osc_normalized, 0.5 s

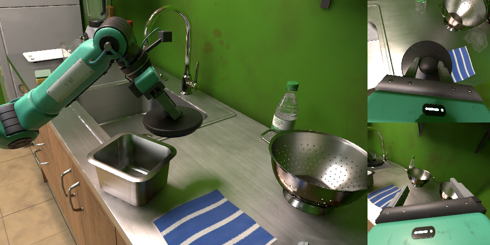R 540 -298 1191, 90 43 -7, 42 -80 43, 110. L 663 198 1101, 53 -29 -79, -40 -91 7, 49. Camera 296 -329 1418, 53 70 -48, 81 -59 5

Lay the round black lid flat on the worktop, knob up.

[0.000, 0.000, 0.000, 0.000, 0.000, 0.000, -1.00, 0.582, 0.093, -0.259, 0.119, 0.048, -0.095, 0.28]
